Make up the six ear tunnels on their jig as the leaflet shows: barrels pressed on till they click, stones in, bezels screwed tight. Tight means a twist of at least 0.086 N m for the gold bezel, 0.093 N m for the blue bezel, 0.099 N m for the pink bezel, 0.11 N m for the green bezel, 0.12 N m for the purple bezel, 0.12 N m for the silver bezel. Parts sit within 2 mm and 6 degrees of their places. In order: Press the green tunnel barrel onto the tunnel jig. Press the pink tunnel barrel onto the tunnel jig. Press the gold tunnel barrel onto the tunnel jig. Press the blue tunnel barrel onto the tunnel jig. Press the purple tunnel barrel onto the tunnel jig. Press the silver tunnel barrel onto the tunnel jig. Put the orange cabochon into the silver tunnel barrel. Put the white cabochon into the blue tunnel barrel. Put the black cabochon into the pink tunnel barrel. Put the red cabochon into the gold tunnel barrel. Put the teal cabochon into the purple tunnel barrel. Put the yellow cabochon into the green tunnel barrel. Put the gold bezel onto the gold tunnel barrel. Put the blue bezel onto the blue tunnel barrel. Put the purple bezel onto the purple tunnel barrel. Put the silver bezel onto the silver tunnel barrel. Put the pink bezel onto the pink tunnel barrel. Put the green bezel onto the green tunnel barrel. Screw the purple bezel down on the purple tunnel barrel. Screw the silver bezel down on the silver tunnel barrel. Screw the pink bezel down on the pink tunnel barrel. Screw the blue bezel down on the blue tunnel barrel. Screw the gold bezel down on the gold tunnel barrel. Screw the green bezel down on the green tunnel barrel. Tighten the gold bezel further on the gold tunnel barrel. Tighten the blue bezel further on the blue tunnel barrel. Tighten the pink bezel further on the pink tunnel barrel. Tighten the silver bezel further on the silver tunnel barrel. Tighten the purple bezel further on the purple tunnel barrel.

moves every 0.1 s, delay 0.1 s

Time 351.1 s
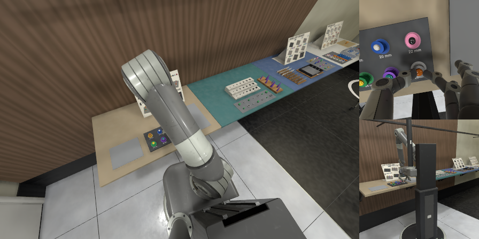C554 R486703359503600501597497523013t500483672i530595676m500519675r470595676e479546314

hold
hold
R500509499t500511496m500474489
R500507499t500506499i500507497m500482493r500507496
R500505499t500494502i500517491m500498499r500517491
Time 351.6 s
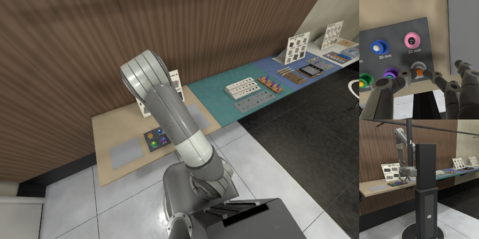C554 R486703358504600501597496522013t500483672i530595676m500519676r470595676e479546314

R500504499t500486504i500525484m500510502r500521487
R500501499t500484504i500522485m500512502r500519487
R499498499t500482505i500514489m500514503r500514489
R498497499t500482504i500507494m500506501r500510492
R499494499500501500500t500493502m500501501
